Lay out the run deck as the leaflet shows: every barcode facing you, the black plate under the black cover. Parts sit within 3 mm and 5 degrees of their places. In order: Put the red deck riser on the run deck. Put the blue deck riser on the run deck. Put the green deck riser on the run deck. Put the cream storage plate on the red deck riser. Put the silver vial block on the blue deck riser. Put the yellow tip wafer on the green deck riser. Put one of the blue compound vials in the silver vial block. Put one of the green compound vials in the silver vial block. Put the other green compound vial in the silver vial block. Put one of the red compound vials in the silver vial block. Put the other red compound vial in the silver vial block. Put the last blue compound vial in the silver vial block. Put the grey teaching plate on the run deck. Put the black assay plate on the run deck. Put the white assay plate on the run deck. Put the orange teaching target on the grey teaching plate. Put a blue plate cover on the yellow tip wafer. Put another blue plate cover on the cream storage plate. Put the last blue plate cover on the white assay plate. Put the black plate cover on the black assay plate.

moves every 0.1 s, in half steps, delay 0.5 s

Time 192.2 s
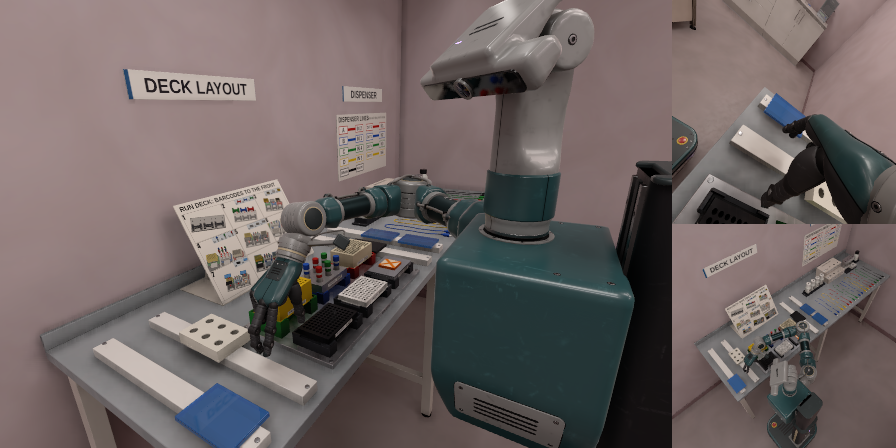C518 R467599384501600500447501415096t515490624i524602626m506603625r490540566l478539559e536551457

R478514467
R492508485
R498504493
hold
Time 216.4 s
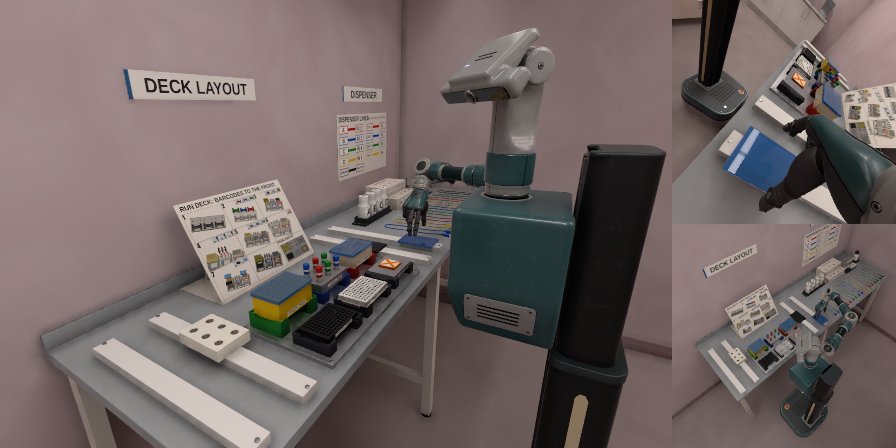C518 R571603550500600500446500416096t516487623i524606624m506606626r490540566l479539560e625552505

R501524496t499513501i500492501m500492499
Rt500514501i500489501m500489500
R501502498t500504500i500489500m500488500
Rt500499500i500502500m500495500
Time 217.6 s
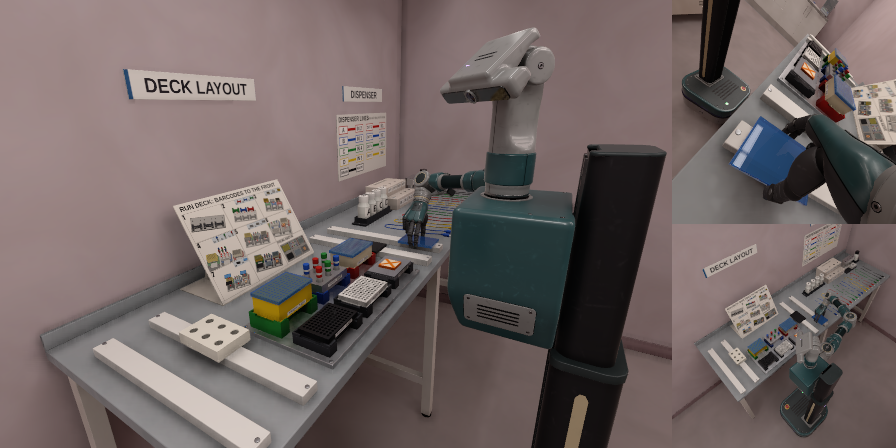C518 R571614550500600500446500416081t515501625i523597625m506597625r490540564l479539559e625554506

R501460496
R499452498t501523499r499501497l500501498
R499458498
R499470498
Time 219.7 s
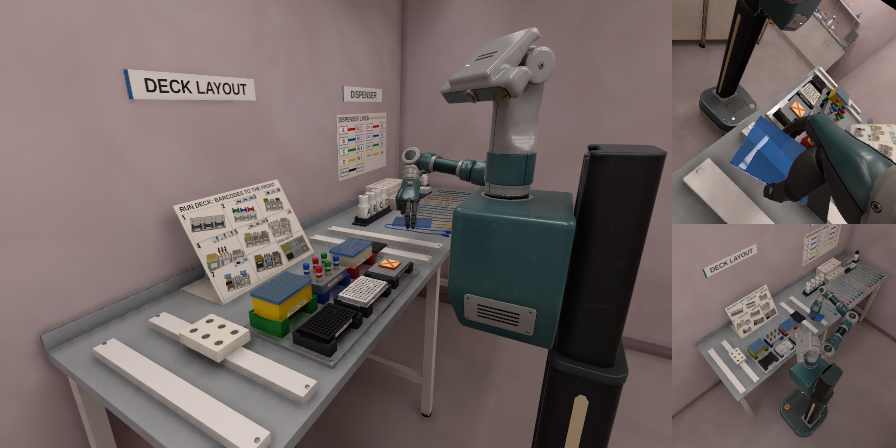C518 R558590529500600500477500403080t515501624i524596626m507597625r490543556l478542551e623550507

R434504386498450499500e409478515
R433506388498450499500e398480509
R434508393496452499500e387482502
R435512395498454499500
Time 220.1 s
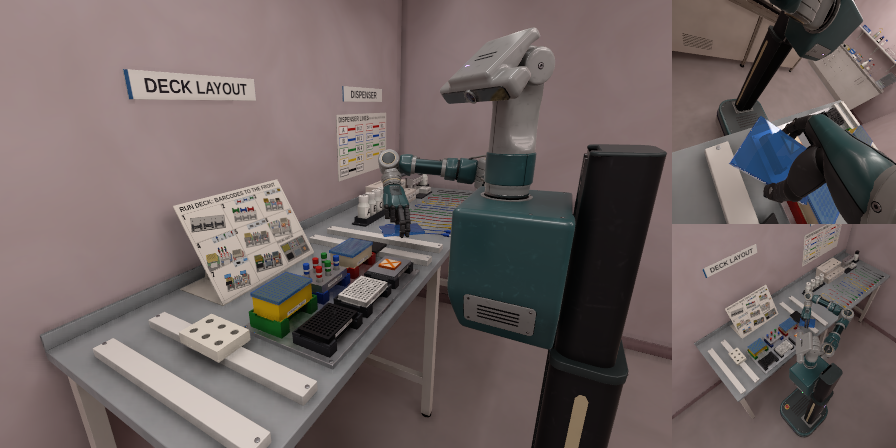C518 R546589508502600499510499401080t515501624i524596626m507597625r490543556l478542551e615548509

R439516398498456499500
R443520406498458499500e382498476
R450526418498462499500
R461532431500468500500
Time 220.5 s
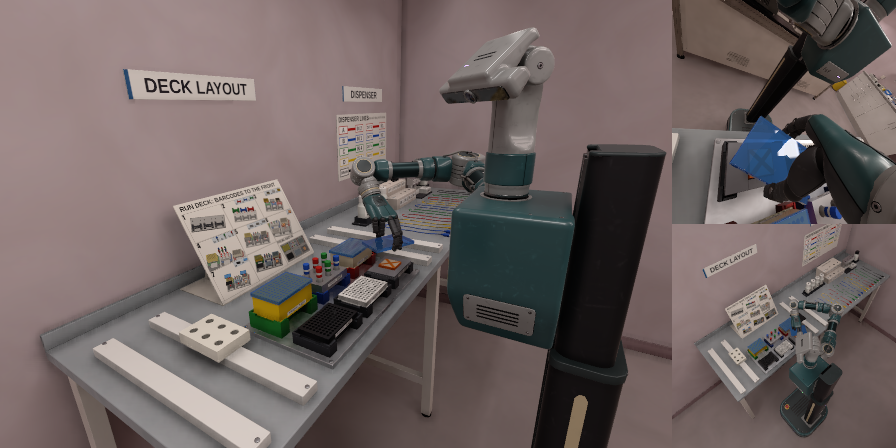C518 R530591481504600499550497414080t515501624i524596626m507597625r490543556l478542551e588542512

R475532456499480502500
R487526478499492502500
R496516491
R499506496500500500500
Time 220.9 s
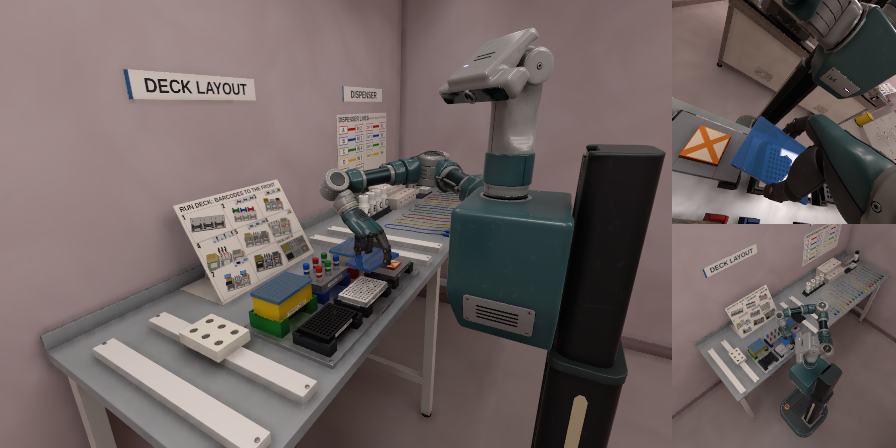C518 R517595460506600499576495435080t515501624i524596626m507597625r490543556l478542551e562542507

R501500496
hold
hold
R501508496499500502500
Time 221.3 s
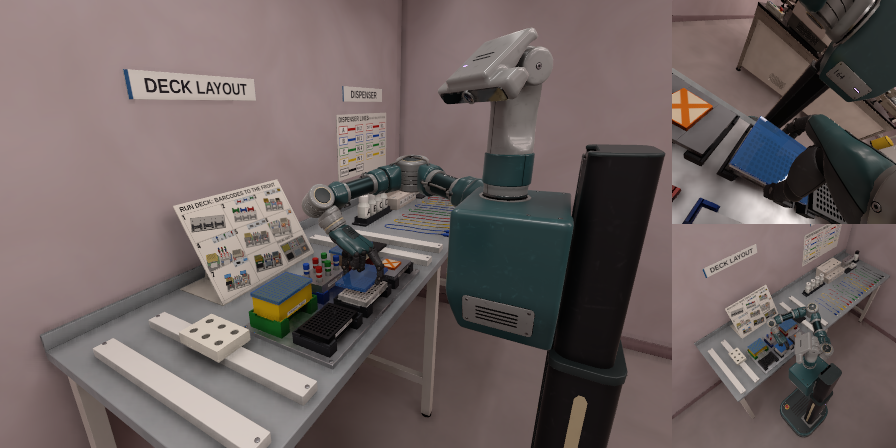C518 R512602452505600500583495445080t515501624i524596626m507597625r490543556l478542551e554545504

R500516494501500504500
R500518494e498504499
R499514496e498502499
R501512498e500500500
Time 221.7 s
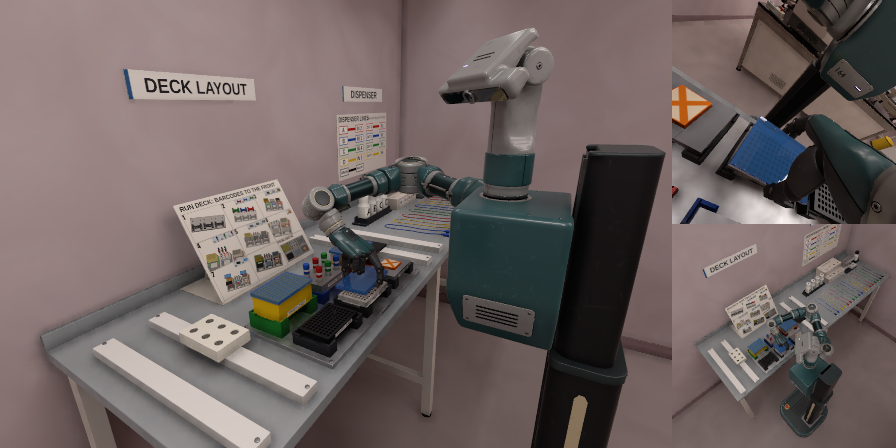C518 R512602452506600500583495445080t515501624i524596626m507597625r490543556l478542551e554545504

R500510500e498506499
R502504501e500502500
Re502500501
R504498501
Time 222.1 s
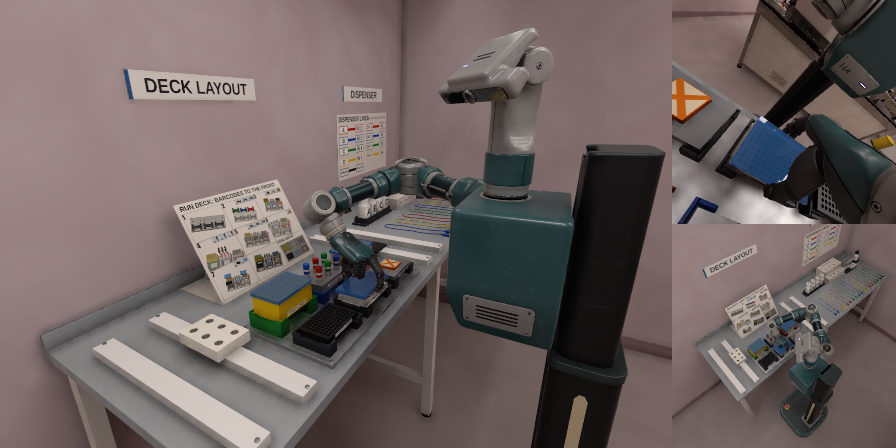C518 R512605451504600500584497445080t515501624i524596626m507597625r490543556l478542551e554546504

R506500502498500501500i500489502m499489500
R506502500495500503500
R505504497495500505500
R505502497
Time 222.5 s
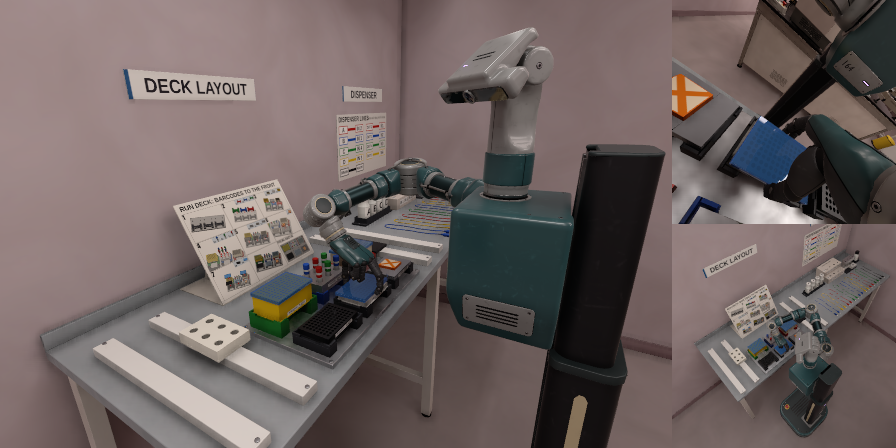C518 R512607452504600500584497445080t515501624i524596626m507597625r490543556l478542551e554546504

R505500495
R504502495501500502500
R502504494503500505500
R502504494504500507500
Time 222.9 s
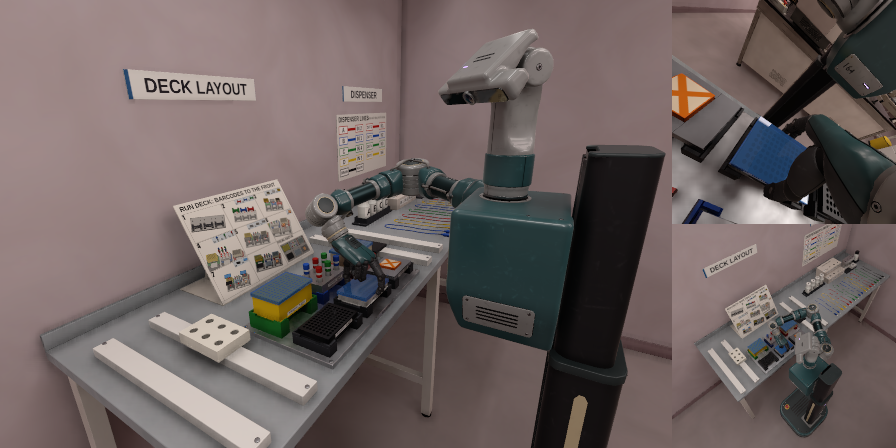C518 R513607452502600497584497445080t515502624i524597626m506597625r490543556l478542551e556547505

R502504494504500507500
R499504496
R501504498
hold
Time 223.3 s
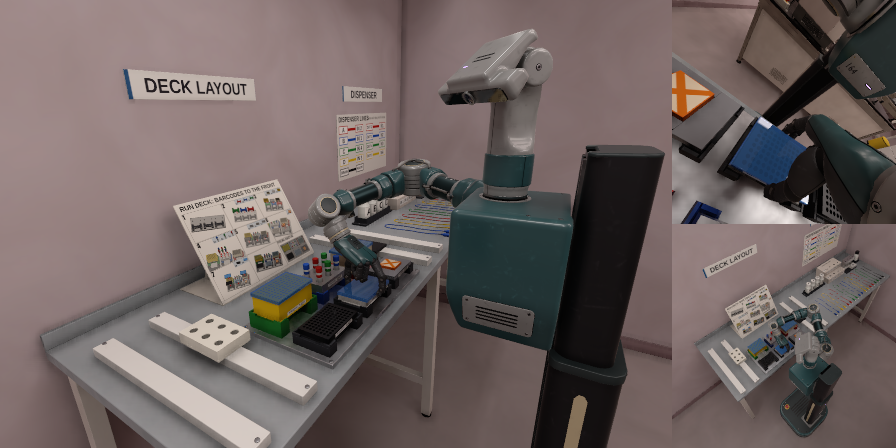C518 R513608452500600497584499445080t515501624i524596626m506597625r490543556l478542551e557547505

R501502498
hold
hold
Rt500512501i500494501m500494500
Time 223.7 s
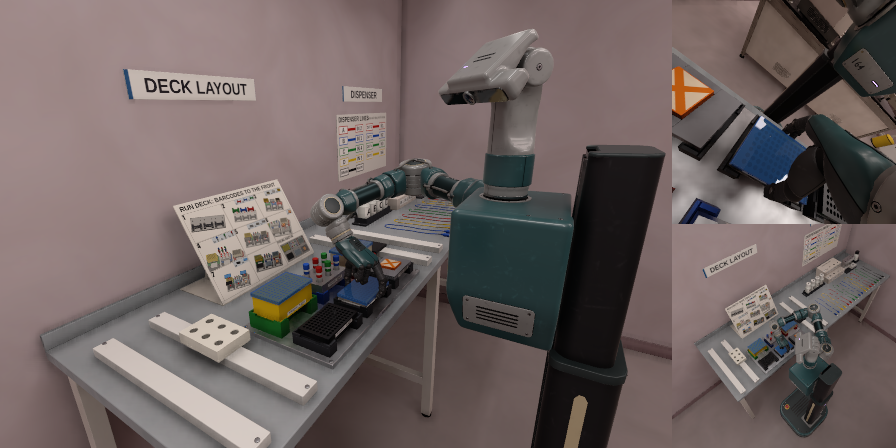C518 R513609452496600499584503445080t515501624i524596626m506597625r490543556l478542551e558547506

R501500498t500501500i500499500m500499500
Rt500499500i500501500m500501500
Rt500499500i500502500m500502500
Rt500499500m500502500
R501496496t500498500i500502500m500503500
R501486496t500490499i500505499m500507500r500498504l501498502
R499474498t500489499i500505499r500499504l500499502
R500462500i499504499m500504500r500498507l500499504
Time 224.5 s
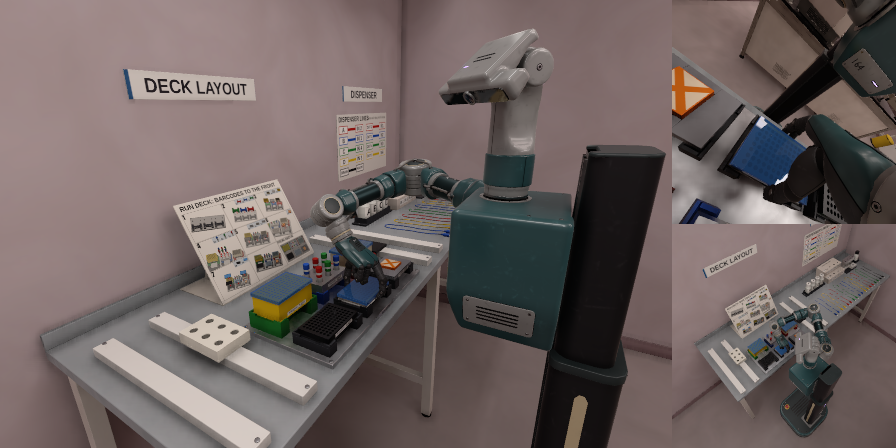C518 R513609452496600499584503445084t515499624i524598626m506598625r490543556l478542551e558547506

R501452504500502500500t500498500l500499503
R503434518500510500500r500500503l501498504e524464504
R505420536501520498500r500500502l501499503
R508426569501536498500r500500502l501499503
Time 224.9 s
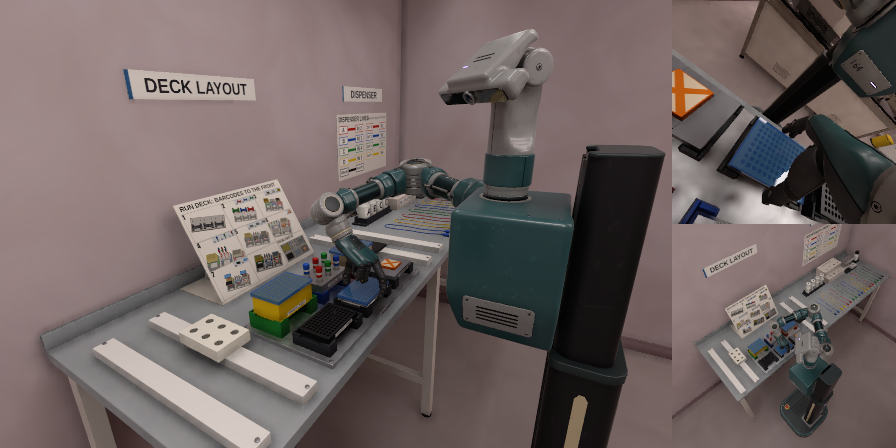C518 R513607452496600499584503445096t515492624i524603625m506604625r490542558l478541552e558547506

R509446598501552498500
R512474615501560498500r500500501l500500502e586502519
R515496618501560498500e581506514
R513502618501560498500
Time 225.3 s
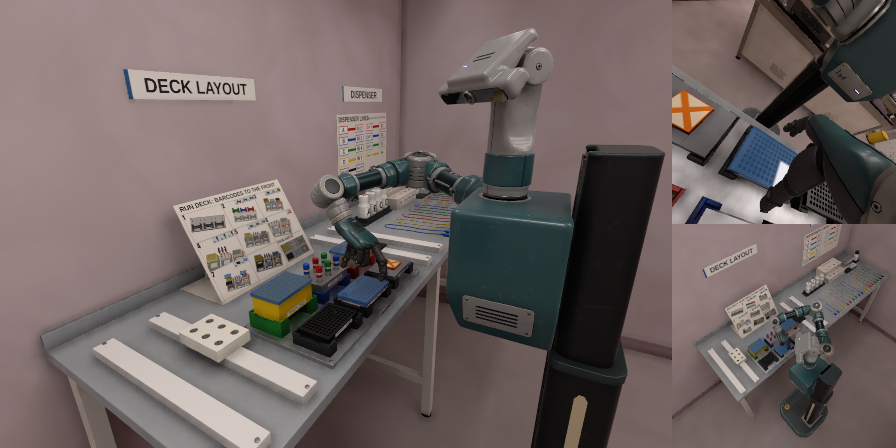C518 R513592456496600500579503439096t515488623i523605624m506606625r490541564l479539557e563540507

R513502620501562498500
R514504622501562498500
R516506623502560501500e539508502
R515504620502560501500e531504500
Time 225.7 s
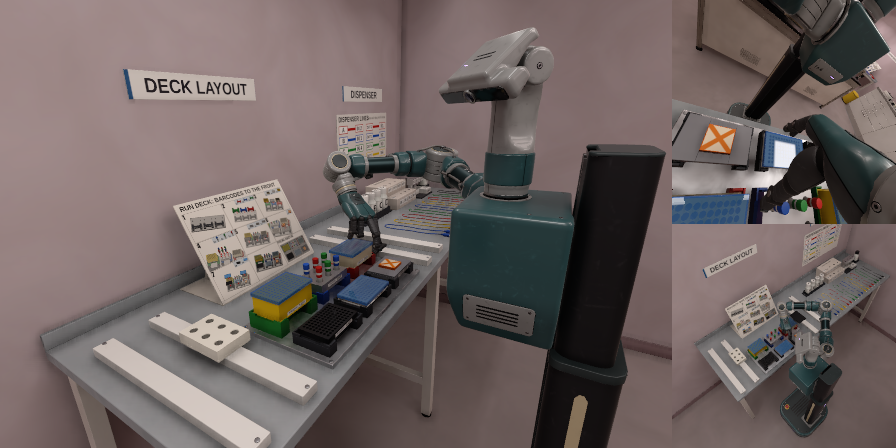C518 R516586480498600500547501412096t515488623i523605624m506606625r490541566l479539560e581539511

R513502620501560498500e517506498
R511512613501560498500e504506501
R509526604502556501500
R509548579502542501500
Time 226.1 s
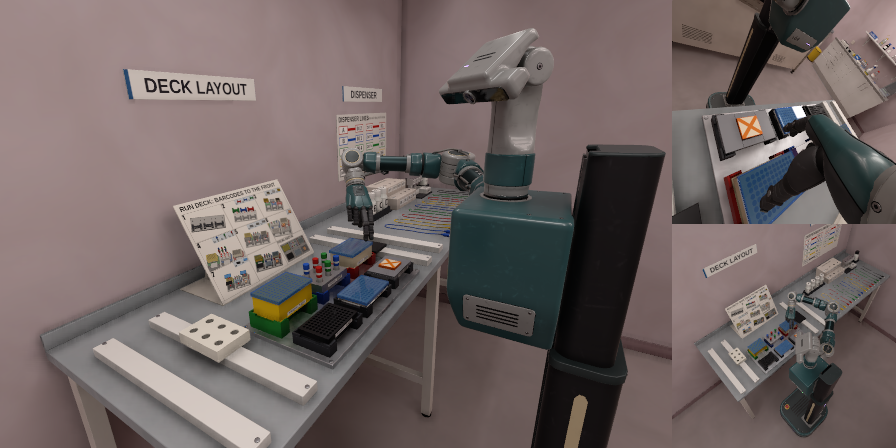C518 R518586504499600500508500400096t515488623i523605624m506606625r490541566l479539560e590542512

R510562553502528501500
R503556526502516501500
R500540508
R498520499
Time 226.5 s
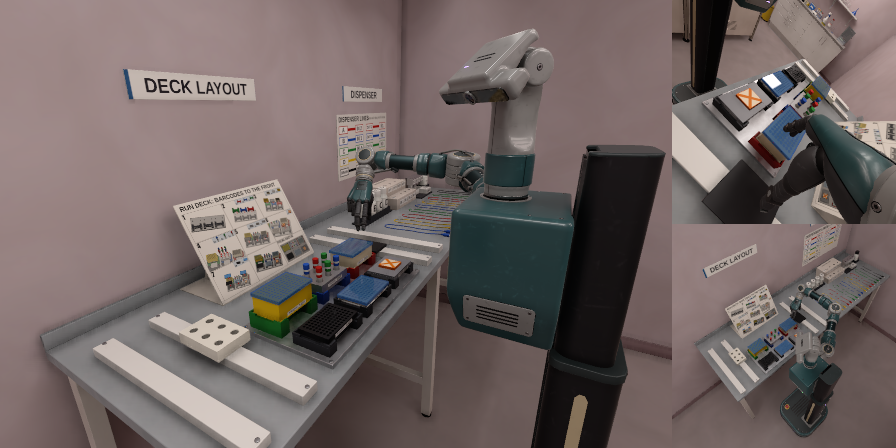C518 R521589530500600499464499407096t515488623i523605624m506606625r490541566l479539560e594543512

hold
hold
hold
hold
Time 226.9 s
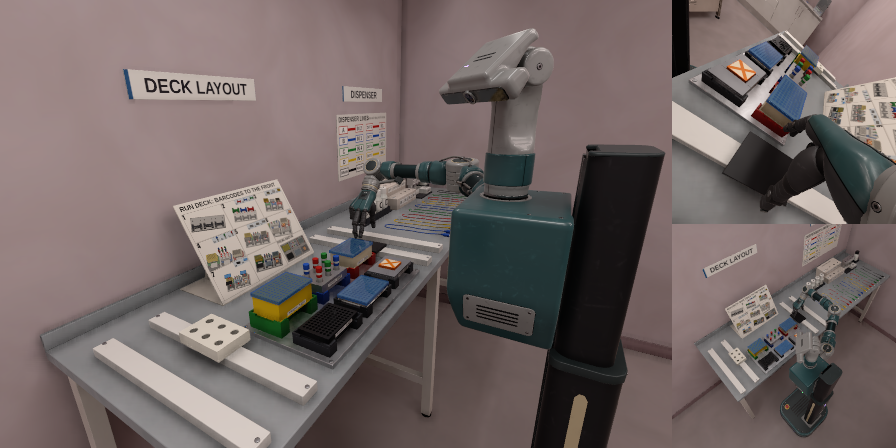C518 R522600541500600499446499416096t515488623i523605624m506606625r490541566l479539560e595548513

R501512496
R501526496
R501536498
R501540498500502500500
R501534496
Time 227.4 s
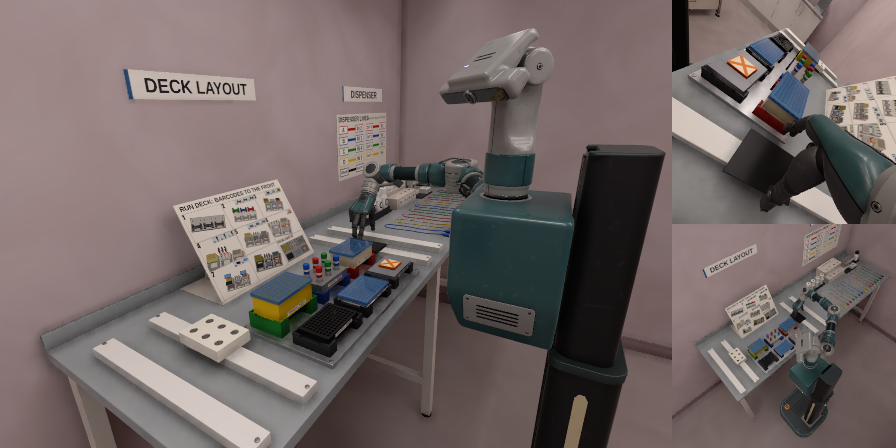C518 R522602541500600500447500415096t515488623i523605624m506606625r490541566l479539560e594549513

R501524496t500504501i500497501m500498500e492504500
R501512498t500510502i500492501m500492500
R501506498t500514501i500488501m500488500
Ri500489500m500488500
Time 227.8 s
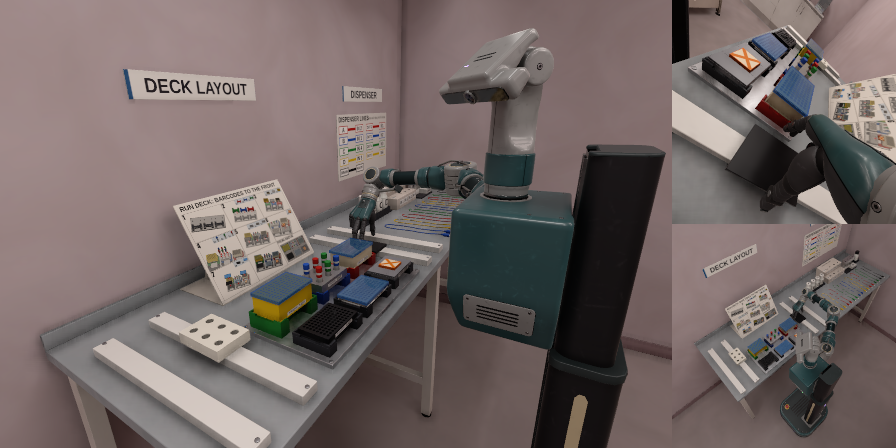C518 R522608541500600500447500415096t515488623i523605624m506606625r490541566l479539560e594551513

Rt501502501i500502500m500495500
Rt501500501i500499501m500499500
Rt500509502i500494501m500496500r500500498l500500498
Rt499519503i500489501m500491500r500500497l501500497
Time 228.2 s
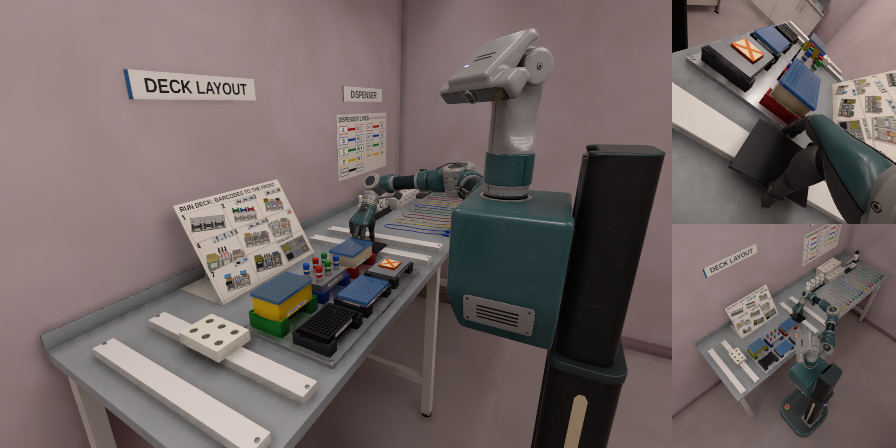C518 R522614541500600500446500416086t514496624i523597626m506598625r490541566l479539560e593552513

Rt499520502
Rt500520502m500491500r500500497l501501497
R501496496i499491501m500490500r500500497
R501486498t501518502i499490501l500500498
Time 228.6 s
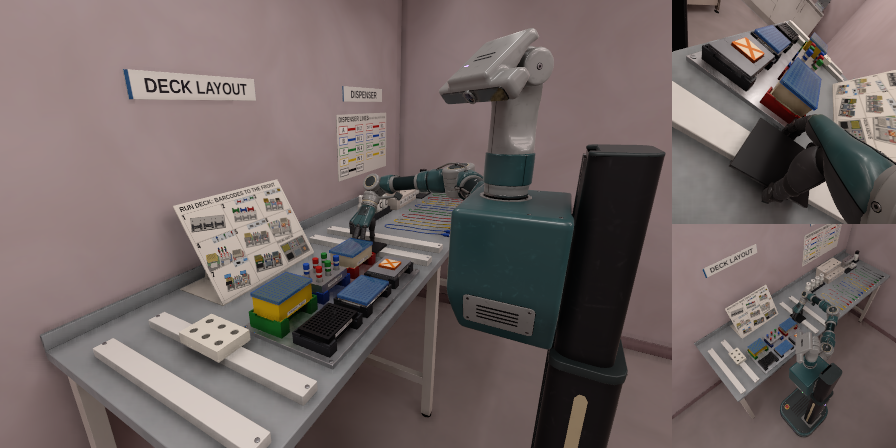C518 R522614541500600500446500416085t515496625i523596626m506595625r490541566l479539560e593552513

R501474498r500500497l500500498
R501462496
R501454496r500501497l500501498
R501458496
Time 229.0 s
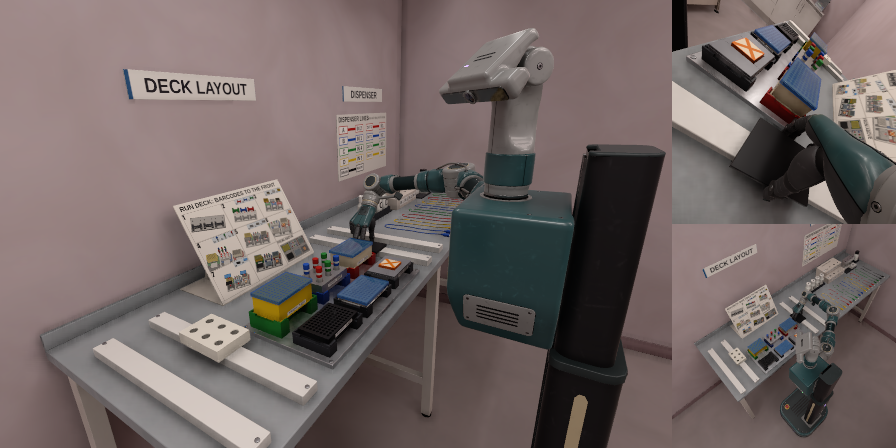C518 R522614541500600500446500416081t514498626i524595626m506595625r490541562l479540556e593552513

R499470496
R499484496r499501499l500501499
hold
hold
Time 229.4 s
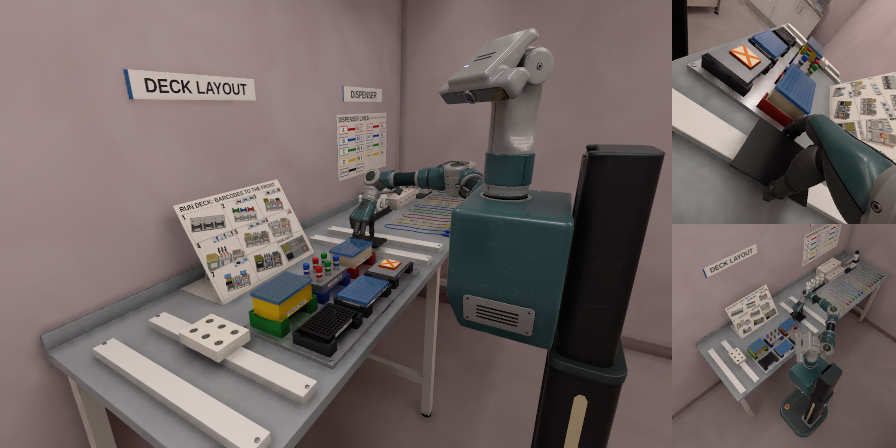C518 R522606541500600500446500416081t515498626i523594626m506595626r491541558l479540553e594550513

R501480496500498500500
R497460487500496500500
R489450464500488500500e494480500
R482450437500476500500e492480500
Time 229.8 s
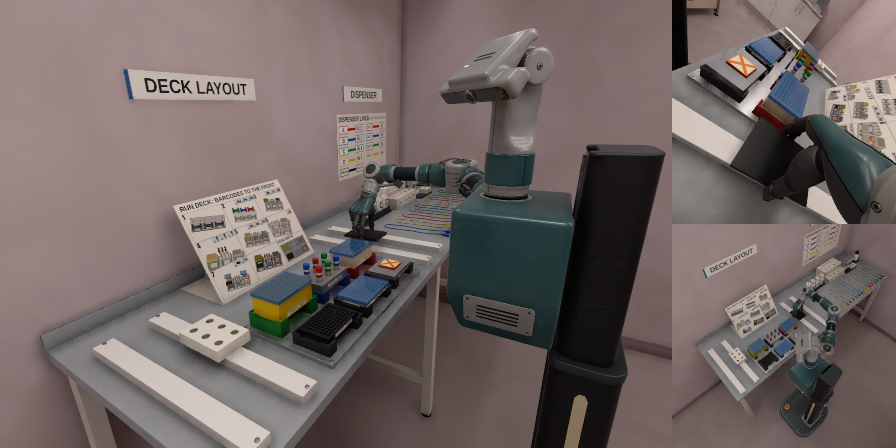C518 R522603541500600500446500416081t515498626i523594626m506595626r490542557l478541552e594549513

R473462408500466500500e490482499
R471476386498458499500
R470484376496454499500
R468488375496454499500
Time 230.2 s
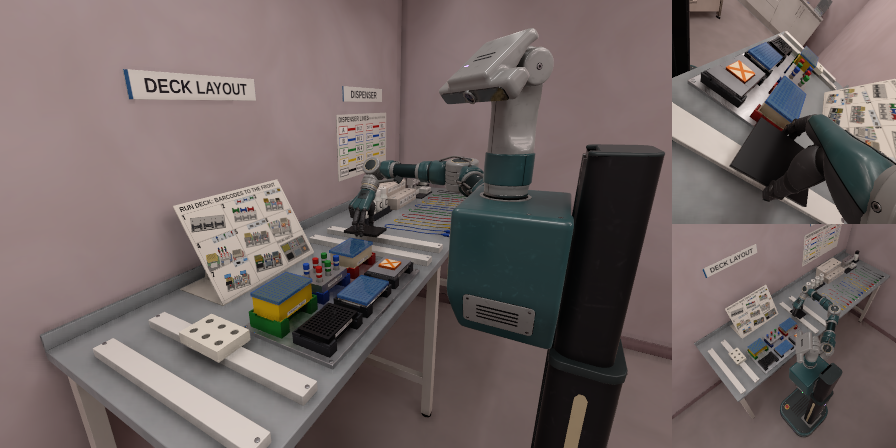C518 R521596538500600499450499414081t515498626i523594626m506595626r490542557l478542552e595547512

R468490375498454499500e457490499
R467490377499456498500t500517502r500501499l500500499e447486496
R467486379497456497500e436486493
R466484381496454499500e428486489
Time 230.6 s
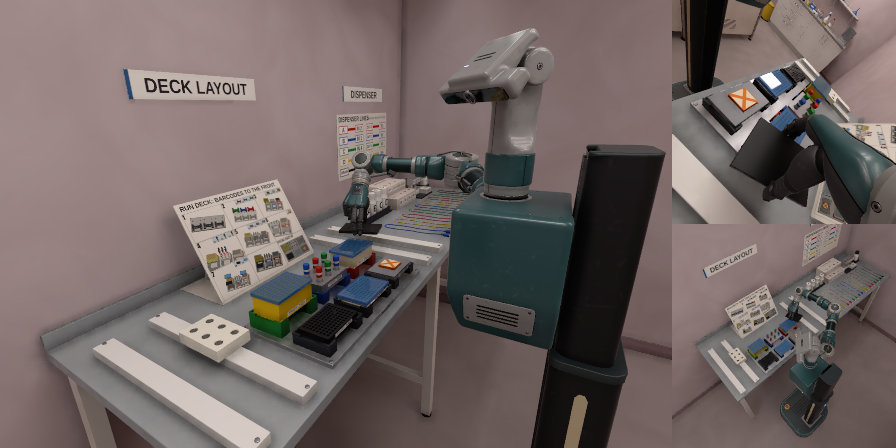C518 R516590519500600499473499404081t515498626i523594626m506595626r490542557l478542552e593544512

R466482383498454499500e417488484
R466482381498454499500e413490478
R467486379496456499500e408490471
R469488378499456498500e405488462
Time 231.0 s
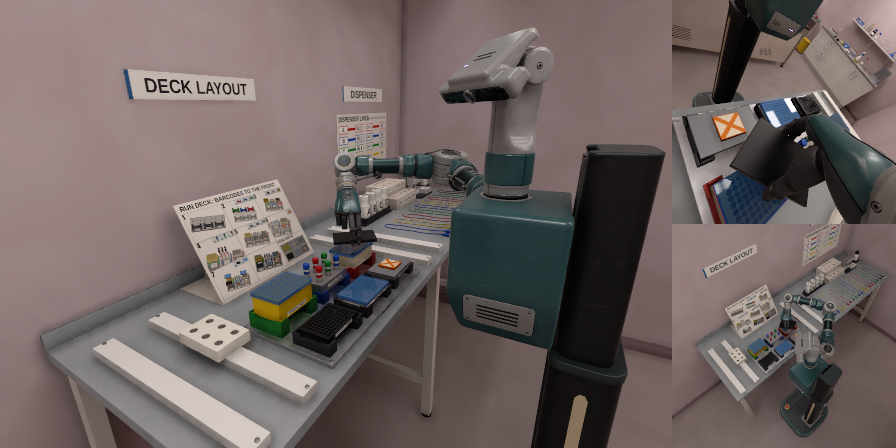C518 R508588489503600498512498401081t514498626i523594626m506594626r490543556l478542551e580541511

R469488378499454498500e398486449
R467488379498454499500e398490441
R467488379498456499500e399494431
R470496384499458498500e403496422
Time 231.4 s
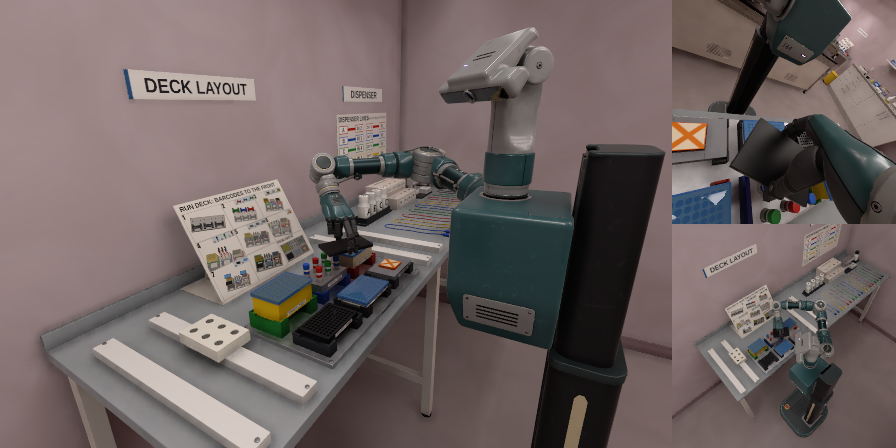C518 R502584467504600498541497409081t514498626i523594626m506594626r490543556l478542551e567539508

R475526402501466498500e421512431
R482556429500474500500e441532449
R492572462500486500500e464540472
R497574487e486536492
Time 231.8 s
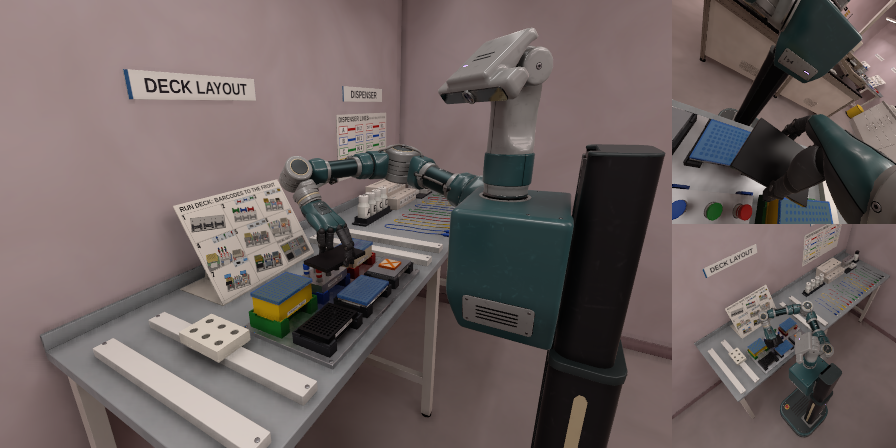C518 R494582437506600499573495431081t514498626i523594626m506594626r490543556l478542551e539535493

R501560496
R502540499
R501520498
hold
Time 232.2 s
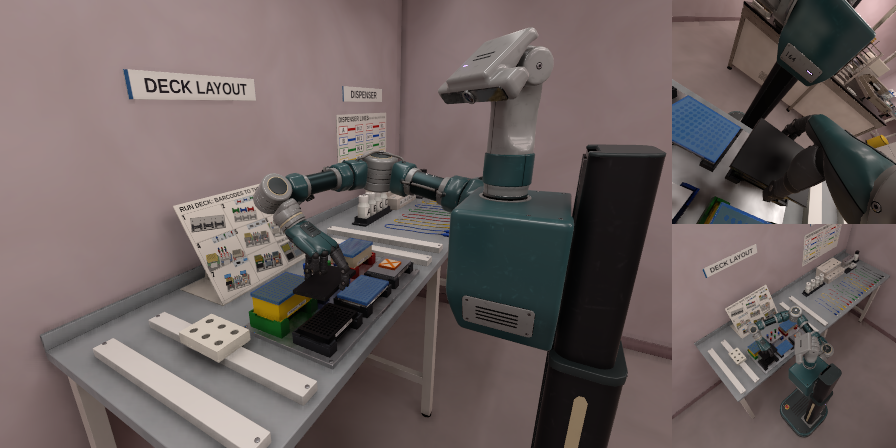C518 R490592422508600501585494447081t514498626i523594626m506594626r490543556l478542551e526540481

hold
hold
R501500488
R499502479
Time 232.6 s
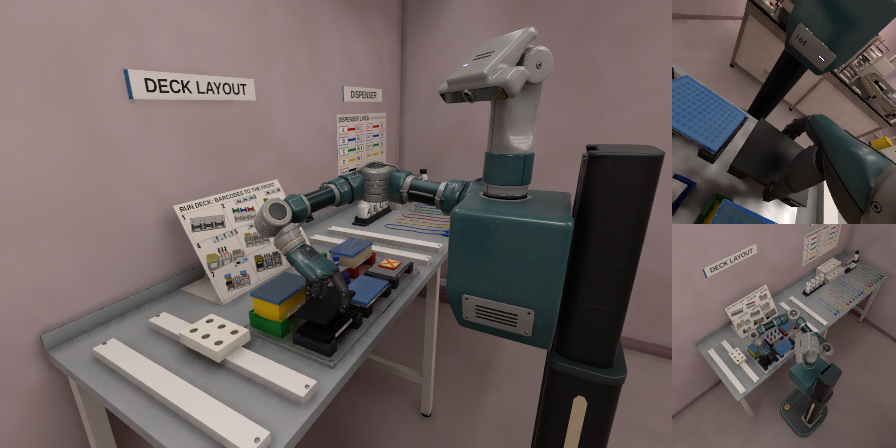C518 R490601422507600500585494447081t514498626i523594626m506594626r490543556l478542551e525545481

R501504475498502499500
R500504477
R502508486
R502512494t500516502i500490501
R501514498e499500498
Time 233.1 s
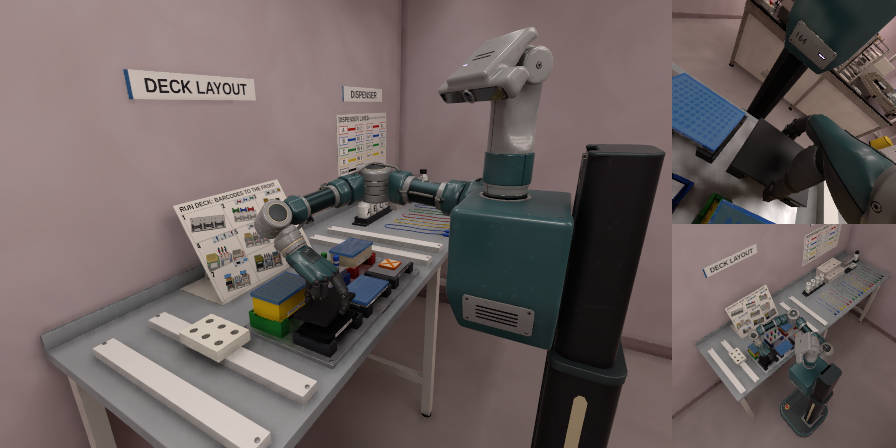C518 R490602420507600500585494447081t514498626i523594626m506594626r490543556l478542551e524546480

R500514500e497504497
R501512498e497506497
R501510498
R502506499
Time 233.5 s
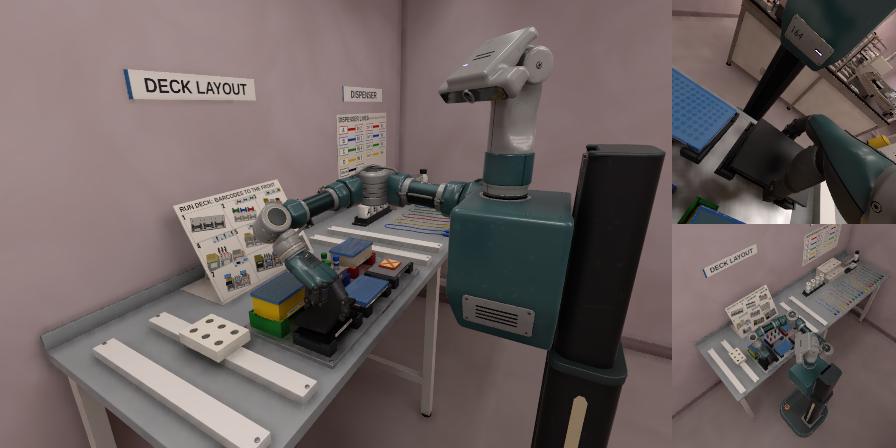C518 R490603417508600499584493446081t514498626i523594626m506594626r490543556l478542551e523547479

hold
R504500501
R506500502
R506502500495500503500
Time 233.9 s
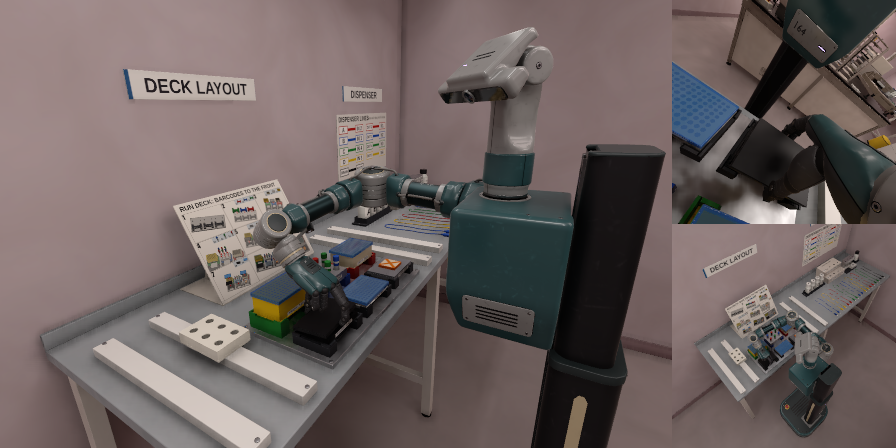C518 R490606417508600499584493446081t514498626i524594626m507594626r490543556l478542551e523548479

R505504497493500504500
R507502498
R505500495
R504502495501500502500
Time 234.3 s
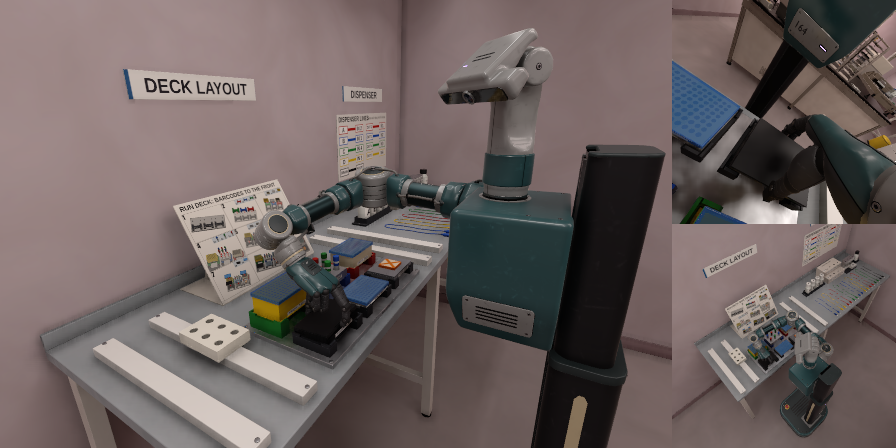C518 R490607417507600499584493446081t514498626i524594626m507594626r490543556l478542551e523548479

R504504495505500505500
R503506497504500507500
R501506496504500507500t501516502i499490501m499491500
R501504498
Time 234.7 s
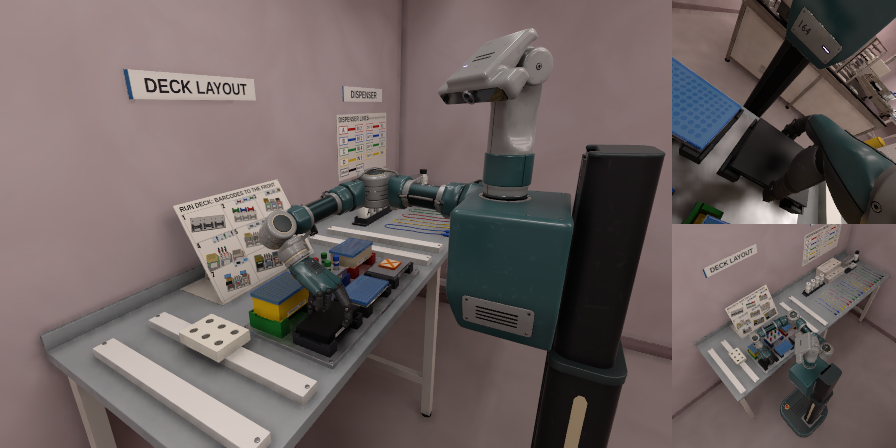C518 R491607417506600496584493447081t514497626i524594626m507594626r490543556l478542551e525549481

R499502498
hold
hold
hold
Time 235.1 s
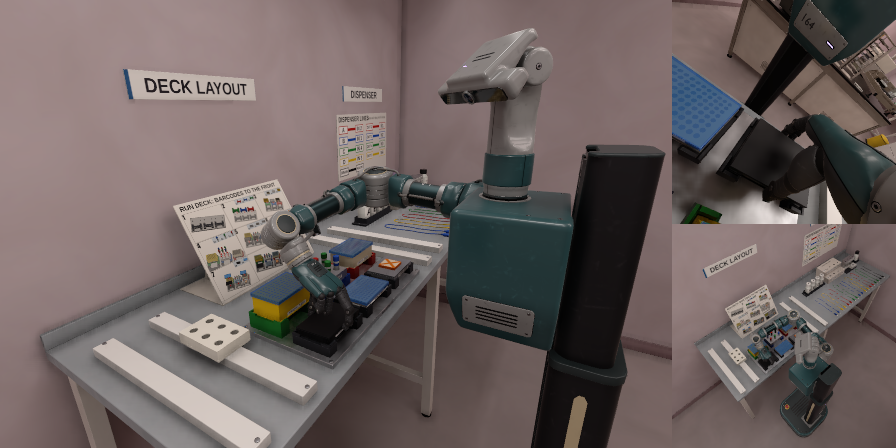C518 R491609417501600499584499446081t515497626i524593626m506594626r490543556l478542551e525548482

R501500498t500508501i500495500m500496500
R501498498t499500500i500499500m500499500
Rt500499500i500501500m500501500
Rt500499500i500502500m500502500
Rt500499500i500502501m500503500
R501498498t500499500i500503501m500503500
R501486498t500497499i500507499m500510500r500499504l500499503
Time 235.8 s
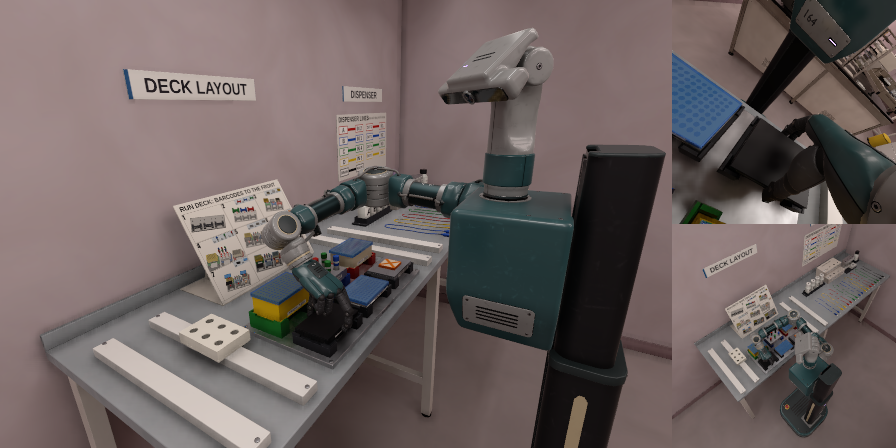C518 R491609417500600499584499446084t515495625i524594626m506594626r490543556l478542551e525548482

R501474498t500496499i500507498
R503466497t500495498i500506498r500497504l501498506e504476501
R505462497m500502499r500499505l501500503
R514448495r500499505l500500503
R526432497i500502499r500500504l500500502
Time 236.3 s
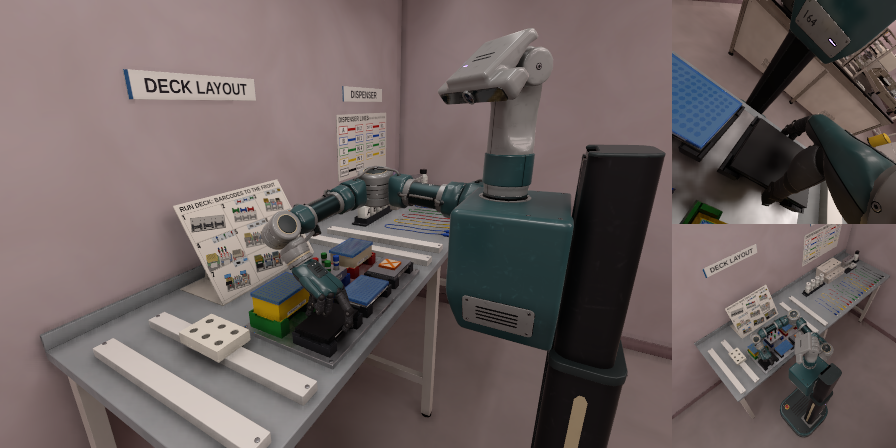C518 R491608417500600499584499446090t515493625i524598627m506598626r490543556l478542551e525548482

R542420497e526456518
R554416498i500503499r500500502l501500501e533450522
R559428497502500501500r500500501l501500501e532458519
R553446496e529470516
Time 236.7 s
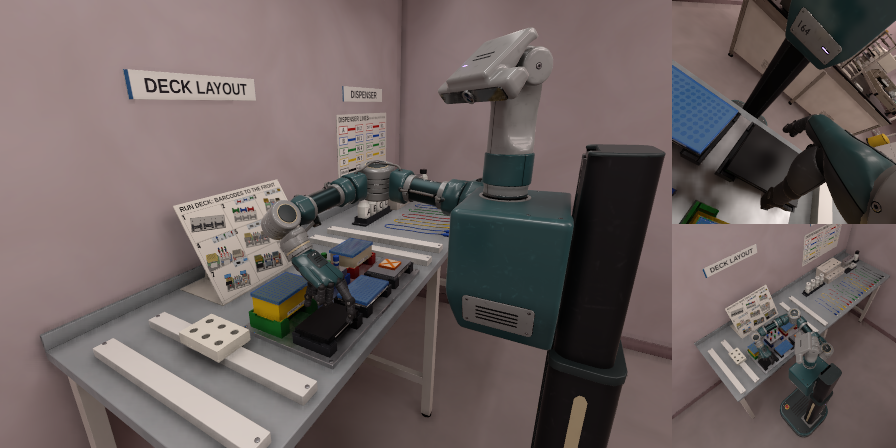C518 R492600417500600499584499446096t515489623i524603625m506606625r490540562l478540556e527543483

R538464496l500499501
R524478496
R511490497
hold
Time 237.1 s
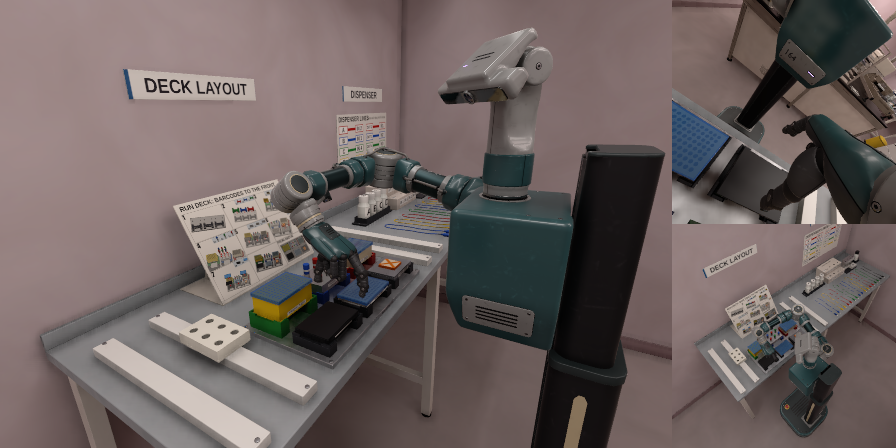C518 R500585417500600499584500446096t515488623i523602626m506606625r490540565l478540558e531535486

hold
hold
hold
hold
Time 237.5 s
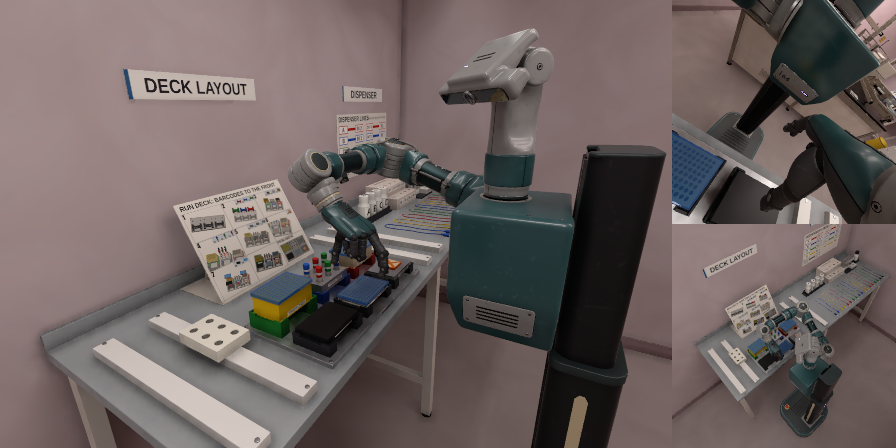C518 R509576417499600500584500446096t515488623i524605625m506606625r490540566l478539559e537530489

hold
hold
hold
hold
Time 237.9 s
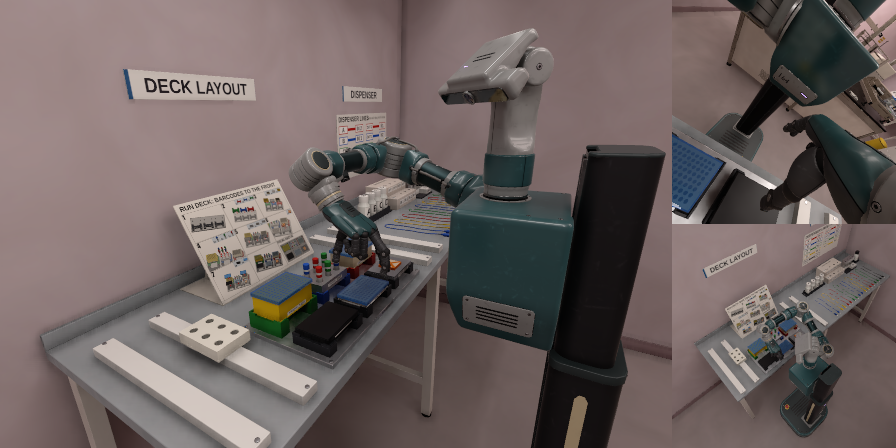C518 R509576417500600500584500446096t515488623i524605625m506606625r490540566l478539559e537530489

hold
hold
hold
hold
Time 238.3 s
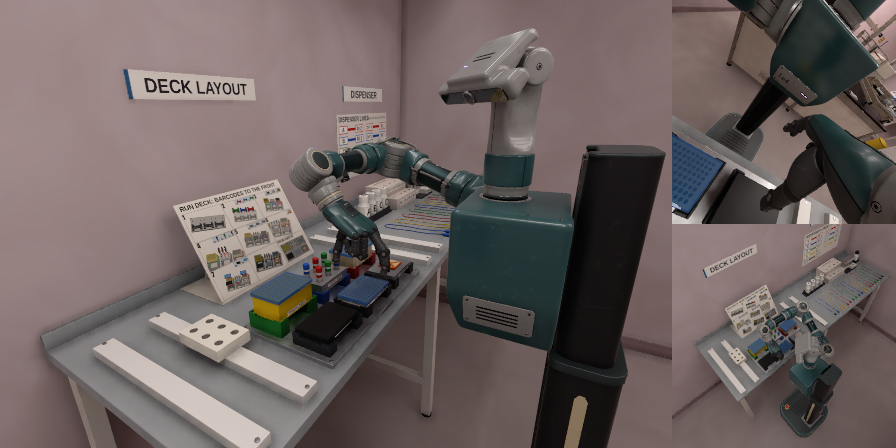C518 R509576417500600500584500446096t515488623i524605625m506606625r490540566l478539559e537530489

hold
hold
hold
hold
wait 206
done
